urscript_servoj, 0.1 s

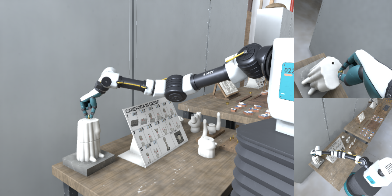R joints 35 57 55 39 -64 12, 451 -740 238, 0 0 -100, 76 -65 0, 0, tips 15 36 124, 16 54 126, 6 45 63, -10 43 56, -22 42 51. Torso joints 358. Base. Camera 784 351 585, -50 -83 -22, -86 52 1
servoj([0.6062, 0.9985, 0.9561, 0.6725, -1.1189, 0.2046])
rq_move(255)
set_thumb([0.015, 0.036, 0.124])
set_index([0.016, 0.054, 0.126])
set_middle([0.006, 0.045, 0.063])
set_ring([-0.010, 0.043, 0.056])
set_little([-0.022, 0.042, 0.051])
set_torso([0.358])
set_base([0.000, 0.000, 0.0000])

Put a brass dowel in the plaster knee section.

servoj([0.6086, 0.9992, 0.9577, 0.6718, -1.1227, 0.2046])
rq_move(254)
set_index([0.016, 0.055, 0.126])
set_middle([0.006, 0.044, 0.064])
set_ring([-0.011, 0.042, 0.056])
set_little([-0.021, 0.041, 0.051])
set_base([0.000, 0.000, 0.0003])
